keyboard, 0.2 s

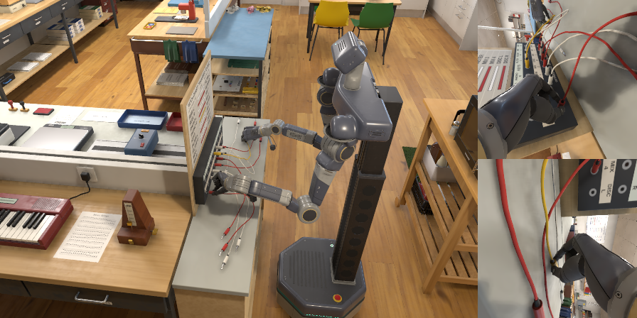R 28 1209 1754, -31 70 65, -94 -13 -31, 1, tips 12 35 124, 17 57 125, 6 45 63, -10 43 56, -22 42 51. L -114 1117 1222, -70 71 10, -13 0 -99, 0, tips 16 -36 124, 16 -57 125, 7 -44 67, -10 -40 59, -21 -40 54. Base. Camera 1222, 0 61 79, 100 1 0

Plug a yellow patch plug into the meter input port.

R> x1 L> a5 r1 w1 middle 0 0 -2 ring 0 0 -1 little 0 -1 -1
